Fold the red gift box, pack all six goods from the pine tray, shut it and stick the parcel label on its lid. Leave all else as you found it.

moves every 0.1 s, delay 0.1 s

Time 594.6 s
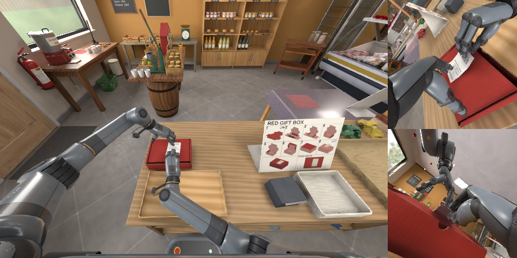C546 R467651348499547588499412547000t517541623i524553624m506552624r486543556e544626247 L452649367488599509401488498096t517513622i529394623m506393624r482393621e400588287 E500546

L501505499
L501505499
L500505500
L500504500
L500503500
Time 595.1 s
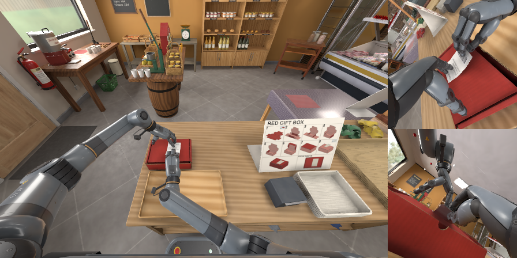C546 R467651348499547588499412547000t517541623i524553623m506552624r486543556e544626247 L452652367488599509401488498096t517513622i529394623m506393624r482393621e401589287 E500546

hold
L500500500500500500500
hold
L500500500500500501500
hold
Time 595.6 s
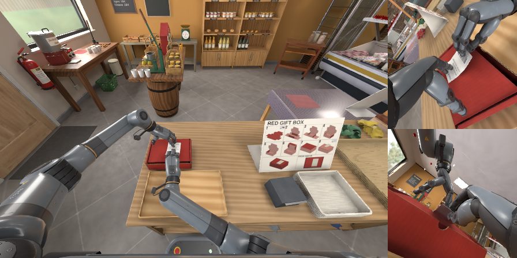C546 R467651348499547588499412547000t517541623i524553623m506552624r486543556e544626247 L453652367488599510401489498096t517513622i529394623m506393624r482393621e401589287 E500546

Lm500500501
hold
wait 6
Lm500500499
hold
hold
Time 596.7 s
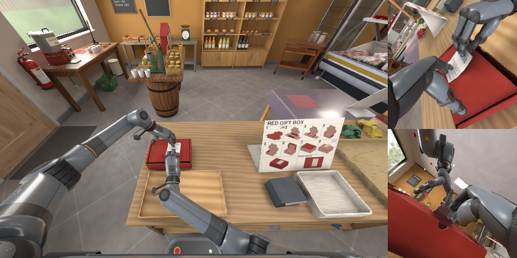C546 R467651348499547588499412547000t517541623i524553623m506552624r486543556e544626247 L452651367488599510401488498096t517513622i529394623m506393625r482393621e401589287 E500546

hold
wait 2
Lm500500501
Rt500506498i500496499m500497499 L500501500
R501499500t499500500i500499500m500499500
R501498500t500499500i500501500m500501500 L500502500
